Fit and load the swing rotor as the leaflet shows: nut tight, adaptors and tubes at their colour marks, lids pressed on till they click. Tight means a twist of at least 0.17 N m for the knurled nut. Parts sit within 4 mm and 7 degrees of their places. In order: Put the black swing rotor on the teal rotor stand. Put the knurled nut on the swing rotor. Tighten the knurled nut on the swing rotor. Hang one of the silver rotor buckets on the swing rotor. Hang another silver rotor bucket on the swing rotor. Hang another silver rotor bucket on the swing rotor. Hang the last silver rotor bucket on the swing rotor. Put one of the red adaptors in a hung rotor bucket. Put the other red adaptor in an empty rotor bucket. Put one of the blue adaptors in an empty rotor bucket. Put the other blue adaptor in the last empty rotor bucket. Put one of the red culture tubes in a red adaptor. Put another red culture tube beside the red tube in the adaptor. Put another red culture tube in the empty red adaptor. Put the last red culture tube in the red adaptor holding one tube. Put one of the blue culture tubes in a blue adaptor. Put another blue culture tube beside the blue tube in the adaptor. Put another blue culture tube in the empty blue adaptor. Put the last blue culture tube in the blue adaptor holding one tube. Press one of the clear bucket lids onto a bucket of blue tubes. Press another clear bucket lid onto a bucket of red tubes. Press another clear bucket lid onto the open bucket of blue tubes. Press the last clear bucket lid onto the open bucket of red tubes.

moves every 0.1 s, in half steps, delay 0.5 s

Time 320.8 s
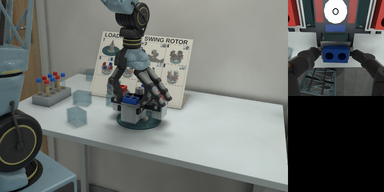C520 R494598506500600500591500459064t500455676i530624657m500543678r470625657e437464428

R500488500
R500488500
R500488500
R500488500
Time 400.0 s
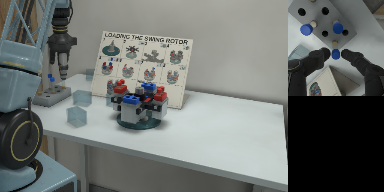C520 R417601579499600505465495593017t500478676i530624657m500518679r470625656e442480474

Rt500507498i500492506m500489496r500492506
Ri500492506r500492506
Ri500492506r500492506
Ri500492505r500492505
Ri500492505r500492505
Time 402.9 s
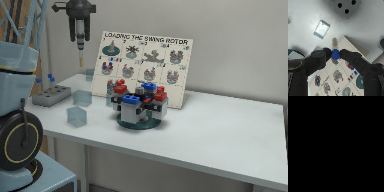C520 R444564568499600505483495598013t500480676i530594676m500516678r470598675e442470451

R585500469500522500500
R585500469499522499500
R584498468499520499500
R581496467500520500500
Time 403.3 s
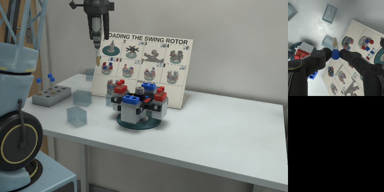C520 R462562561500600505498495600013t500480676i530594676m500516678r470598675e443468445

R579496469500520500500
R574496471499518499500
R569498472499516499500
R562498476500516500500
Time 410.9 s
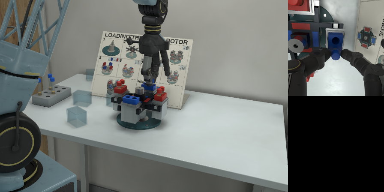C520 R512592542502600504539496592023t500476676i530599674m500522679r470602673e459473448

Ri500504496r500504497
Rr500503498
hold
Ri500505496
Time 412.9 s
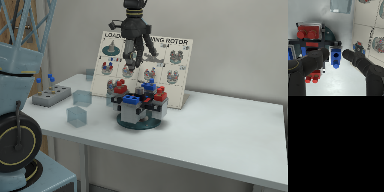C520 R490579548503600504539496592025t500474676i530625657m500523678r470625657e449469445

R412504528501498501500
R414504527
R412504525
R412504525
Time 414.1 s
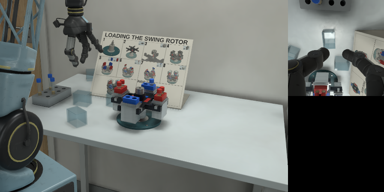C520 R433582565502600504538496592025t500474676i530625657m500523678r470625657e438470455

R448526514
R461532514
R471530510
R478528506e509510522
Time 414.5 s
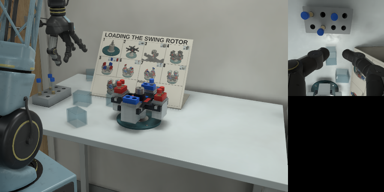C520 R416583570503600504538495592025t500474676i530625657m500523678r470625657e434473461

R486520505e515510516
R493514504
R493510501
hold
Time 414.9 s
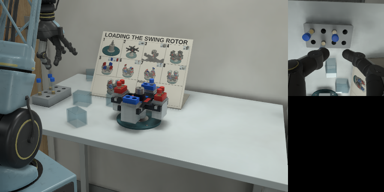C520 R407590573503600505537495593025t500474676i530625657m500523678r470625657e432475467

hold
hold
hold
R500502500
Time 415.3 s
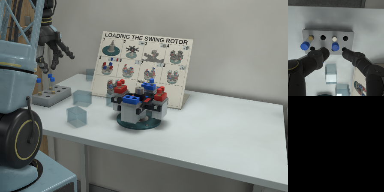C520 R404593574502600505537495593025t500474676i530625657m500523678r470625657e434477469

R500504500
R500508500
R500510500
R501512501
R501512501
R500510500
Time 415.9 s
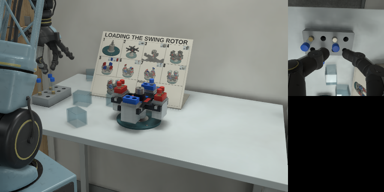C520 R404594574502600505537495593025t500474676i530625657m500523678r470625657e434477470

R499510499
R500512500
R500512500
R500510500
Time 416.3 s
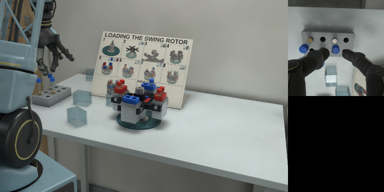C520 R404596574502600505537495593025t500474676i530625657m500523678r470625657e434477471

R501510499
R501508499
R500506500
hold
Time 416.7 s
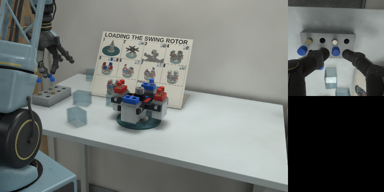C520 R404598574502600505537495593025t500474676i530625657m500523678r470625657e434478472

hold
hold
Rt500501500m500499500
Rt500504500m500496500
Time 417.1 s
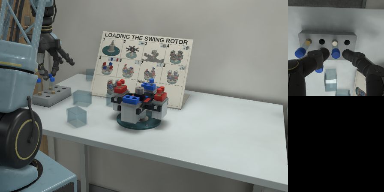C520 R404600574502600505537495593025t500474676i530625657m500523678r470625657e434478473

hold
Rt500504500m500496500
Rt500504500m500496500
Rt500504500m500496500
Rt500501500m500499500
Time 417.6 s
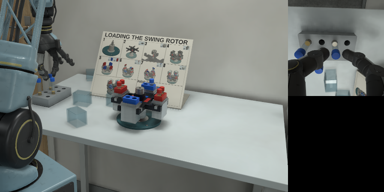C520 R404601574502600505537495593024t500475676i530625657m500522678r470625657e434478473

Rt500502499i500499501m500495498r500499501
Rt500505498i500494505m500491496r500494505
Ri500492507r500491508
Rt500506498i500492507m500491497
Ri500492506r500492506
Rt500506498i500492506r500492506
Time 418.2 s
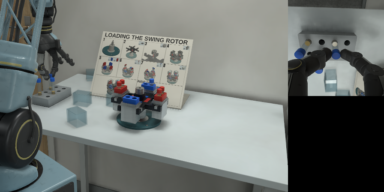C520 R404600574502600505537494593016t500480676i530625657m500518678r470625657e434478473

Ri500493505r500492506
Ri500492505r500492505
Rr500496502
hold
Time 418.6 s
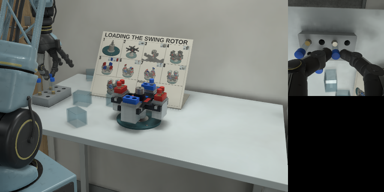C520 R404601574502600505537495593014t500480675i530617664m500517677r470617664e434478473

Ri500495503r500497502
R500494500i500495503r500494503
R500488500
R499480499
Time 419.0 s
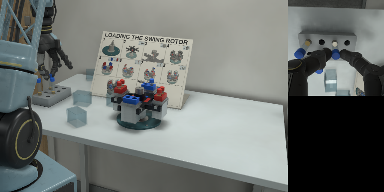C520 R404601574502600505537495593013t500480675i530608670m500517677r470607671e434478473

R500474497r500496502
R499466499
R500458500r500496502
R500446500
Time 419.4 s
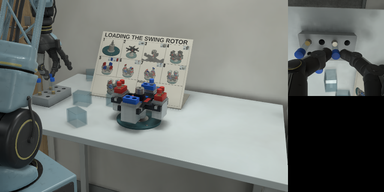C520 R404600574502600505537494593013t500480675i530602674m500517677r470602673e434478472

R501438499
R509430498
R522428494
R545434487
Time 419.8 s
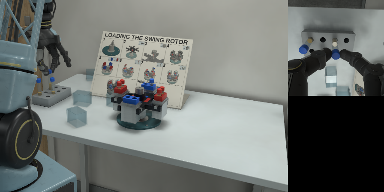C520 R404594574502600505537494593013t500480675i530601674m500517677r470598675e434476469

R565448479
R576458477
R579466477
R579470477
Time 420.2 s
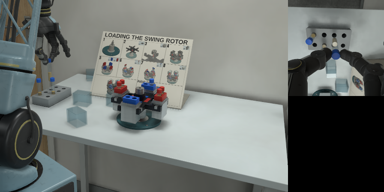C520 R405580574502600505537494593013t500480675i530601674m500517677r470596676e433473463

R582472477
R583478476
R585484475
R585488475
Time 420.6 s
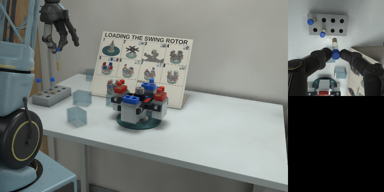C520 R419569569502600505537494593013t500480675i530601674m500517677r470596676e435470454

R588492475500502500500
R586496476
R585498475499502499500
R585498475
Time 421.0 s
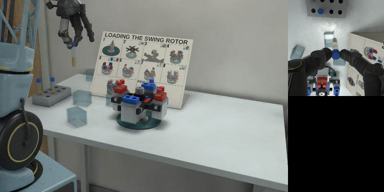C520 R437564564502600505537494593013t500480675i530601674m500517677r470596676e437468447

R588498475
R589498476
R586498476
R582498477
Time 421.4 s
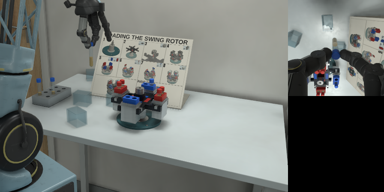C520 R455562559502600506538494592013t500480675i530601674m500517677r470596676e439467443

R579500477
R576500477
R569498478
R562498479
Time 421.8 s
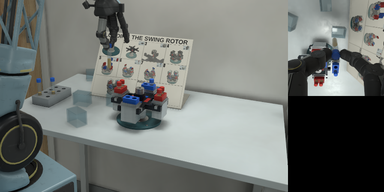C520 R474562554502600505538495592013t500480675i530601674m500517677r470596676e442467441

R556502482
R548510484
R540518488
R527526491
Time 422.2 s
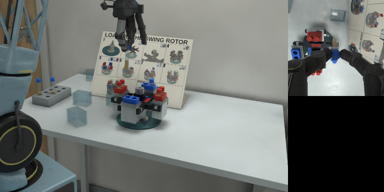C520 R491562549502600505538495592013t500480675i530601674m500517677r470596676e446468441

R516530497
R507528499
R504522499
R501514499500502500500
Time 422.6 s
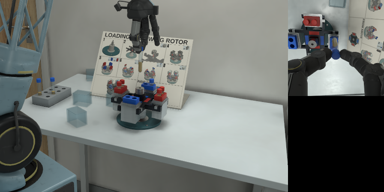C520 R502563545502600505538495592013t500480675i530601674m500517677r470596676e449469442

R501510499
R501506499
hold
hold
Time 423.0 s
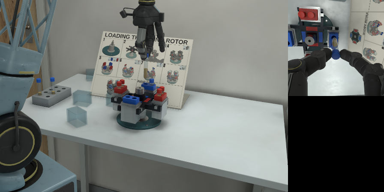C520 R506569544502600505538495592013t500480675i530601674m500517677r470596676e451469443

hold
hold
R500502500
R500504500
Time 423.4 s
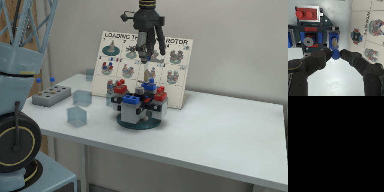C520 R506571544502600505539495592013t500480675i530601674m500517677r470596676e451469443

R501506499
R500508497
R499510499
R500510500
R500512500
R500512500
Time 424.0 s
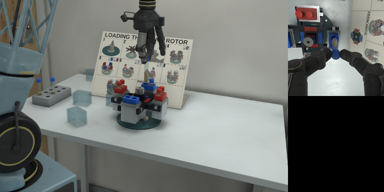C520 R506571544502600505539495592013t500480675i530601674m500517677r470596676e452469443

R501510501
R503510500
R501512499
R500512497
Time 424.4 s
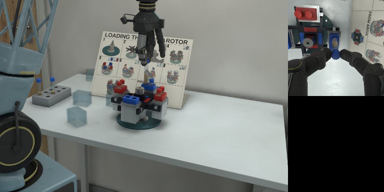C520 R506574544502600505539495592013t500480675i530601674m500517677r470596676e452470444

R499512499
R500512500
R500512500
R501510499
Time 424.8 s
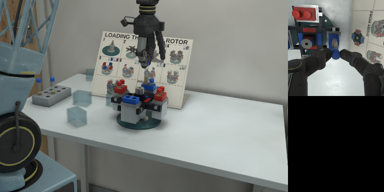C520 R506576544502600505539495592013t500480675i530601674m500517677r470596676e453470444

R501510499
R500510500
R499512501
R499512501
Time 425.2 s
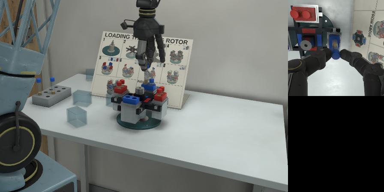C520 R506579544502600505539495592013t500480675i530601674m500517677r470596676e453470445

R500512500
R501510499e510502499
R501510499
R501512499500500500500
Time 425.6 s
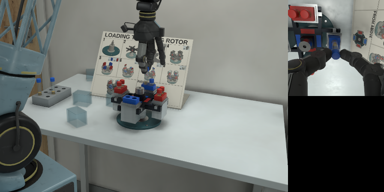C520 R506581544502600505539495592013t500480675i530601674m500517677r470596676e454471445

R500512500
R500512500
R500510500
R500510500
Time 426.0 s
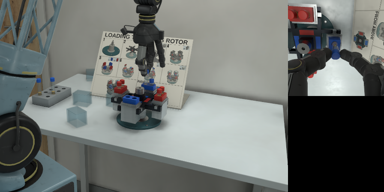C520 R506584544502600505539495592013t500480675i530601674m500517677r470596676e455471446

R500512500
R500512500
R499512499
R499510499
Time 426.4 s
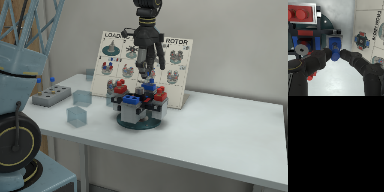C520 R507586544502600505539495592013t500480675i530601674m500517677r470596676e456471446

R499510499
R500510500
R501508499
R501506499
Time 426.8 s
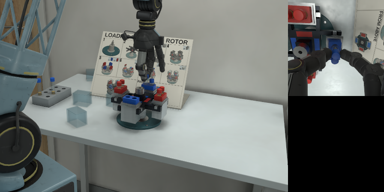C520 R507589544502600505539495592013t500480675i530601674m500517677r470596676e457472447

R500504500
R500504500
hold
R500500500
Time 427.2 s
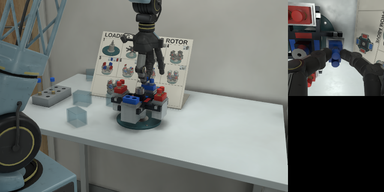C520 R506591543502600505539495592013t500480675i530601674m500517677r470596676e457472448

hold
hold
hold
hold
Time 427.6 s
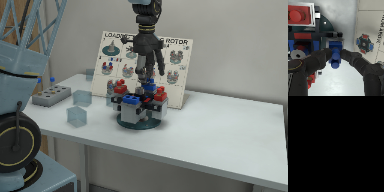C520 R506592543502600505539495592013t500480675i530601674m500517677r470596676e457472448

hold
Rt500505498m500494498r500499500
Rt500502499m500498499
Rt500499500m500501500r500501500
Rr500501500
Rt500499500
Rt500499500m500501500
Rt500497500m500503500
Rt500496500
Rt500497500i500502499r500502499
Ri500512492m500502500r500515492
Rt500499500i500518488r500521487
Ri500517488r500519487
Ri500513490m500501500r500511491
